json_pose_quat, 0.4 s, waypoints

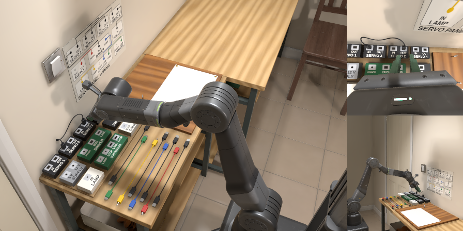R 725 -82 111, 60 -8 -79, 8 -98 15, 24. Base. Camera 99 615 1045, 27 -63 -72, -91 -40 1
{"arm": {"position": [0.725, -0.082, 0.111], "rotation": [0.061, 0.945, 0.062, 0.315], "gripper": 0.024}, "base": [0.000, 0.000, 0.000]}

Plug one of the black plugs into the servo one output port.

{"arm": {"position": [0.690, -0.091, 0.126], "rotation": [0.147, 0.942, 0.167, 0.252]}}
